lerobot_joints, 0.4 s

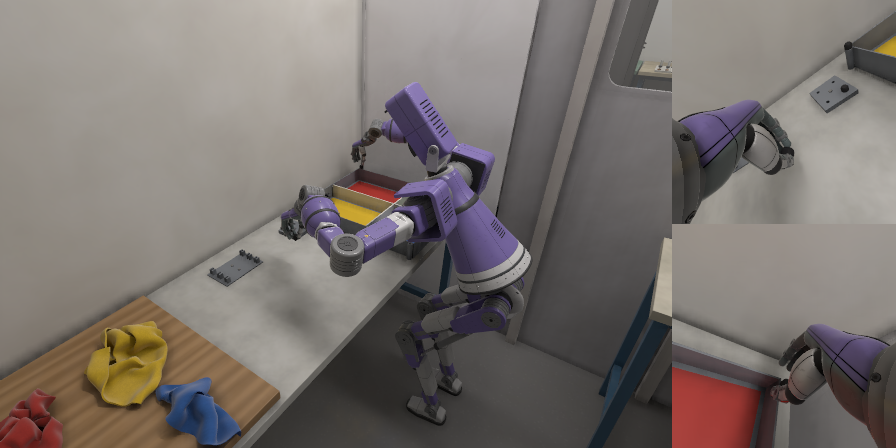R joints 131 53 -98 69 74 -58 36, 682 -390 922, 1 0 -100, 97 -26 1, 34, tips 15 22 125, 21 71 126, 3 71 126, -13 72 122. L joints 101 80 -59 119 70 -70 38, 503 323 931, -1 0 -100, -100 4 1, 11, tips 14 -34 124, 21 -60 125, 4 -59 126, -13 -54 122. Torso joints 327. Base. Camera -372 1278 1760, 50 -69 -52, -82 -57 -2
{"right_j1.pos": 130.7, "right_j2.pos": 53.5, "right_j3.pos": -97.8, "right_j4.pos": 69.4, "right_j5.pos": 73.6, "right_j6.pos": -58.4, "right_j7.pos": 36.4, "right_grip.pos": 36, "right_thumb_x.pos": 14.6, "right_thumb_y.pos": 22.1, "right_thumb_z.pos": 124.5, "right_index_x.pos": 20.7, "right_index_y.pos": 71.5, "right_index_z.pos": 125.8, "right_middle_x.pos": 3.5, "right_middle_y.pos": 71.4, "right_middle_z.pos": 125.6, "right_ring_x.pos": -12.7, "right_ring_y.pos": 71.9, "right_ring_z.pos": 121.7, "left_j1.pos": 101.2, "left_j2.pos": 80.1, "left_j3.pos": -58.9, "left_j4.pos": 119.5, "left_j5.pos": 69.7, "left_j6.pos": -70.5, "left_j7.pos": 37.9, "left_grip.pos": 11, "left_thumb_x.pos": 14.4, "left_thumb_y.pos": -33.6, "left_thumb_z.pos": 124.1, "left_index_x.pos": 20.6, "left_index_y.pos": -59.9, "left_index_z.pos": 125.1, "left_middle_x.pos": 3.7, "left_middle_y.pos": -58.7, "left_middle_z.pos": 125.6, "left_ring_x.pos": -12.9, "left_ring_y.pos": -53.9, "left_ring_z.pos": 122.1, "t1.pos": 326.6, "forward.pos": 0.0, "left.pos": 0.0, "turn_left.pos": 0.0}

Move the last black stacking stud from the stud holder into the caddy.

{"right_j1.pos": 129.9, "right_j2.pos": 51.2, "right_j3.pos": -95.8, "right_j4.pos": 81.5, "right_j5.pos": 69.8, "right_j6.pos": -61.7, "right_j7.pos": 43.9, "right_grip.pos": 36, "right_thumb_x.pos": 14.7, "right_thumb_y.pos": 22.0, "right_thumb_z.pos": 124.5, "right_index_x.pos": 20.7, "right_index_y.pos": 71.5, "right_index_z.pos": 125.8, "right_middle_x.pos": 3.5, "right_middle_y.pos": 71.4, "right_middle_z.pos": 125.6, "right_ring_x.pos": -12.6, "right_ring_y.pos": 72.0, "right_ring_z.pos": 121.7, "left_j1.pos": 100.8, "left_j2.pos": 80.2, "left_j3.pos": -59.9, "left_j4.pos": 119.4, "left_j5.pos": 69.1, "left_j6.pos": -69.6, "left_j7.pos": 38.1, "left_grip.pos": 0, "left_thumb_x.pos": 15.7, "left_thumb_y.pos": -51.7, "left_thumb_z.pos": 118.0, "left_index_x.pos": 20.6, "left_index_y.pos": -49.3, "left_index_z.pos": 121.3, "left_middle_x.pos": 4.4, "left_middle_y.pos": -51.7, "left_middle_z.pos": 122.7, "left_ring_x.pos": -12.9, "left_ring_y.pos": -54.3, "left_ring_z.pos": 121.6, "t1.pos": 332.3, "forward.pos": -0.1, "left.pos": 0.0, "turn_left.pos": 0.0}
